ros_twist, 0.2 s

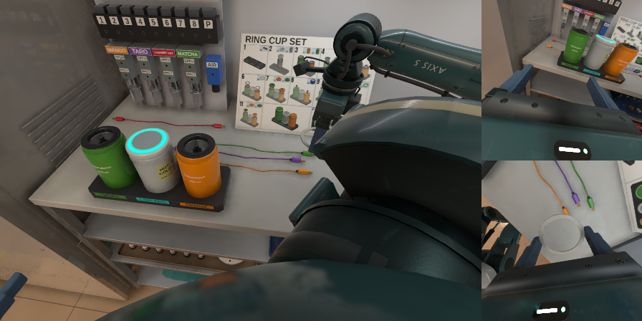R 216 -476 157, 4 1 -100, 24 -97 0, 83. L 433 129 128, 66 -73 -18, -74 -67 0, 105. Base. Head -48 46. Camera 83 -60 483, 47 -52 -72, -74 -67 0

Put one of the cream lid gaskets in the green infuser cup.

right_twist: {linear: {x: 0.186, y: 0.183, z: 0.064}, angular: {x: 0.04, y: -0.06, z: 0.00}}
right_gripper: {position: 0.073}
left_twist: {linear: {x: 0.000, y: 0.000, z: 0.000}, angular: {x: 0.00, y: 0.00, z: 0.00}}
left_gripper: {position: 0.105}
cmd_vel: {linear: {x: 0.000, y: 0.000}, angular: {z: 0.00}}
head: {pan: 0.00, tilt: 0.00}
